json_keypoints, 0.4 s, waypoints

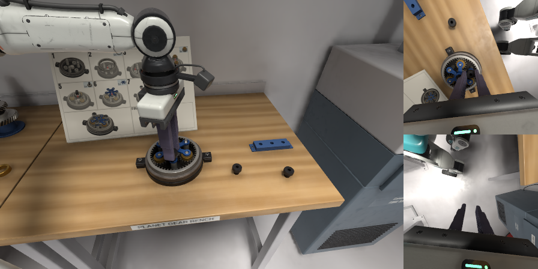R 302 -312 968, 0 0 -100, 99 10 0, 30. L 431 226 940, 1 0 -100, -98 -18 -1, 25. Base. Head 22 40. Camera 149 32 1273, 71 29 -65, 38 -93 0
{"right": {"points": [301.9, -311.3, 1087.8, 277.3, -314.2, 967.7, 327.3, -309.0, 967.9]}, "left": {"points": [429.8, 226.1, 1060.3, 408.6, 222.1, 940.2, 452.8, 230.2, 940.5]}, "base": [0.0, 0.0, 0.000], "head": [0.387, 0.702]}

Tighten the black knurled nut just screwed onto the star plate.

{"right": {"points": [301.7, -311.5, 1087.9, 277.2, -314.2, 967.8, 327.2, -309.1, 968.0]}, "left": {"points": [428.3, 226.1, 1060.3, 421.2, 232.0, 940.2, 436.9, 219.0, 940.4]}, "base": [-0.1, 0.0, 0.000], "head": [0.386, 0.702]}
